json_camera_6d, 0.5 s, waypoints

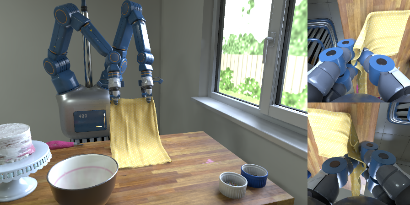R -197 -10 1126, 7 100 -4, -25 6 97, 0, tips 0 -7 117, 17 8 120, -15 10 121. L -31 -21 1171, 7 100 -4, 25 -6 -97, 0, tips 0 7 117, 16 -9 120, -16 -9 120. Camera 469, 1 -97 -23
{"right": {"position": [-0.197, -0.010, 1.126], "rotation": [-0.965, 0.058, -0.254, -0.251, 0.059, 0.966], "gripper": 0.000, "thumb": [0.000, -0.007, 0.117], "index": [0.017, 0.008, 0.120], "middle": [-0.015, 0.010, 0.121]}, "left": {"position": [-0.031, -0.021, 1.171], "rotation": [0.965, -0.056, 0.254, 0.251, -0.060, -0.966], "gripper": 0.000, "thumb": [0.000, 0.007, 0.117], "index": [0.016, -0.009, 0.120], "middle": [-0.016, -0.009, 0.120]}}

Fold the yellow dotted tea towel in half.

{"right": {"position": [-0.197, -0.017, 1.123], "rotation": [-0.965, 0.057, -0.254, -0.251, 0.055, 0.966], "gripper": 0.000, "thumb": [0.000, -0.001, 0.112], "index": [0.016, 0.004, 0.118], "middle": [-0.015, 0.005, 0.118]}, "left": {"position": [-0.030, -0.029, 1.169], "rotation": [0.965, -0.056, 0.254, 0.252, -0.047, -0.967], "gripper": 0.001, "thumb": [0.000, 0.000, 0.113], "index": [0.015, -0.006, 0.118], "middle": [-0.015, -0.006, 0.118]}}
